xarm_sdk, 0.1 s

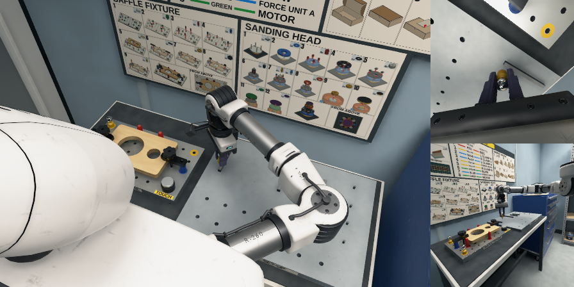R 713 40 92, 0 0 -100, 71 71 0, 19. Base. Camera 97 -208 887, 62 27 -74, 39 -92 0
arm.set_servo_cartesian([713.1, 40.1, 91.6, -179.9, 0.0, 135.2])
arm.set_gripper_position(148)
base.move(0.0, 0.0, 0.0)

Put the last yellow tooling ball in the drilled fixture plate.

arm.set_servo_cartesian([730.7, 89.4, 90.6, -180.1, 0.1, 135.2])
arm.set_gripper_position(64)
